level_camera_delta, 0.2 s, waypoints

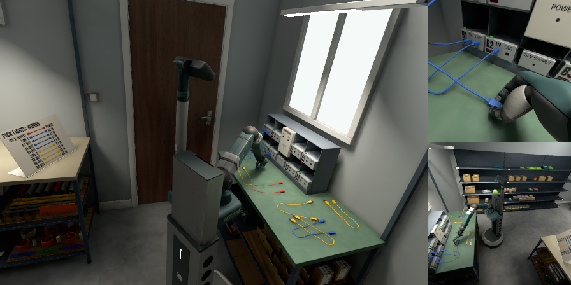R 441 902 1609, -22 88 43, 90 2 43, 5, tips 15 30 124, 16 57 125, 7 43 72. Base. Camera 918, 4 41 91, 100 -10 0

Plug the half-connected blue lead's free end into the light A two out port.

R500500500500500500495t501508499i501493499m500500495 B500500499
